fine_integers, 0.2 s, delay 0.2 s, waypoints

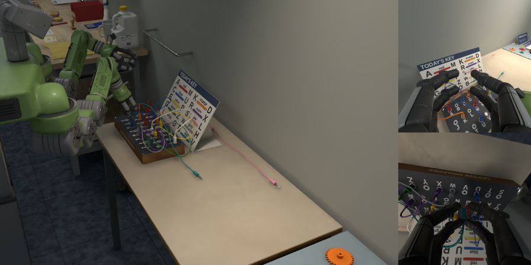R 479 367 157, 37 7 -93, -18 98 0, 13, tips 19 -14 147, 18 15 147, -18 6 147, -18 -11 147. L 542 479 338, 75 -54 -39, -59 -81 0, 21, tips 18 19 147, 18 -18 147, -18 -18 146, -18 19 147. Base. Camera -60 -1360 1051, 40 78 -49, 89 -45 1
47918,36726,15691,-2529,27468,489,1291,1855,-1431,14698,1842,1460,14690,-1843,627,14688,-1842,-1135,14721,54227,47896,33792,22487,-7331,14955,2096,1830,1864,14660,1842,-1832,14656,-1842,-1840,14643,-1842,1855,14666,0,0,0

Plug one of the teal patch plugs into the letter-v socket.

47472,36953,13191,-2445,27506,478,1282,1856,-1478,14717,1842,1504,14691,-1842,-400,14261,-1842,-123,14314,54280,47902,33785,22487,-7332,14957,2083,1830,1822,14615,1842,-1896,14643,-1842,-1830,14646,-1842,1883,14675,-14,-74,0
